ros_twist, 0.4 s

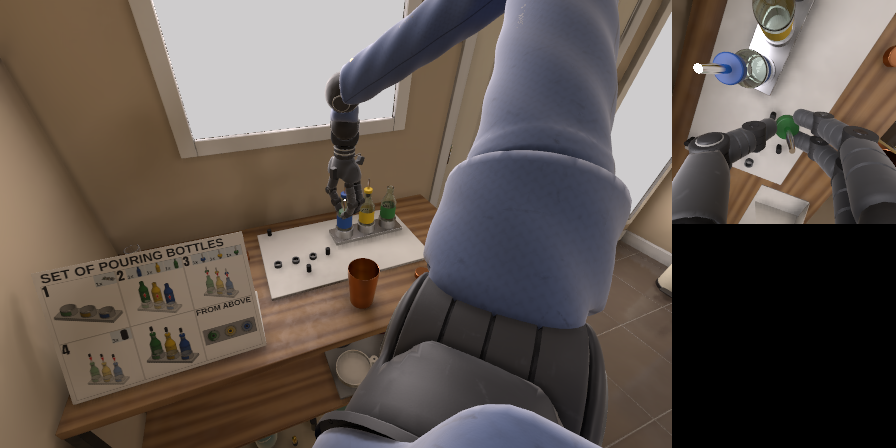R 505 -744 191, 0 1 -100, -97 24 0, 17, tips 0 -19 176, 15 20 178, -15 20 178. Base. Head -57 36. Camera 101 -83 704, 44 -67 -59, -84 -54 0

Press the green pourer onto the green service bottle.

twist: {linear: {x: -0.117, y: -0.175, z: 0.114}, angular: {x: -0.01, y: 0.00, z: 0.01}}
gripper: {position: 0.002}
thumb: {thumb_x: 0.000, thumb_y: 0.000, thumb_z: 0.000}
index: {index_x: 0.000, index_y: 0.000, index_z: 0.000}
middle: {middle_x: 0.000, middle_y: 0.000, middle_z: 0.000}
cmd_vel: {linear: {x: 0.000, y: 0.000}, angular: {z: 0.000}}
head: {pan: 0.00, tilt: 0.00}
